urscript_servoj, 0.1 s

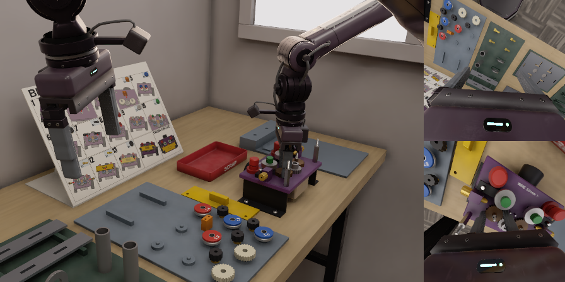R joints 96 47 -123 97 -60 1 -74, 472 -256 78, 0 0 -100, 55 -84 0, 39. L joints 132 43 -136 90 -71 36 152, 523 286 304, -4 -14 -99, -36 92 -11, 110. Torso joints 849. Base. Camera 85 652 541, 51 -77 -38, -82 -57 3
servoj([1.6750, 0.8124, -2.1549, 1.6935, -1.0532, 0.0110, -1.2895]) # right
rq_move(165) # right
servoj([2.2972, 0.7520, -2.3777, 1.5707, -1.2368, 0.6360, 2.6523]) # left
rq_move(0) # left
set_torso([0.849])
set_base([0.000, 0.000, 0.0000])

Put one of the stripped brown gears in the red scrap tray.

servoj([1.6965, 0.8254, -2.1466, 1.7161, -1.0759, 0.0166, -1.2826]) # right
rq_move(178) # right
servoj([2.2982, 0.7532, -2.3777, 1.5726, -1.2371, 0.6353, 2.6527]) # left
set_base([0.000, 0.000, 0.0002])
